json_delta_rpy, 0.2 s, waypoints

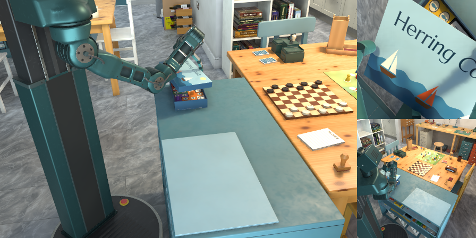R 32 571 147, -35 13 -93, 79 -49 -37, 148, tips 0 -77 151, 86 50 142, -86 50 142. Base. Camera 972 -588 773, -55 65 -52, 78 62 -5

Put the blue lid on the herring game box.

{"arm": {"position": {"x": 8.0, "y": 25.5, "z": -15.2}, "rotation": {"roll": -0.2, "pitch": -0.3, "yaw": -11.1}, "thumb": {"thumb_x": 0.0, "thumb_y": -0.7, "thumb_z": -0.2}, "index": {"index_x": -28.1, "index_y": -16.3, "index_z": 10.7}, "middle": {"middle_x": 28.0, "middle_y": -16.3, "middle_z": 11.4}}, "base": {"forward": -0.1, "left": 0.0, "turn_left": 0.0}}
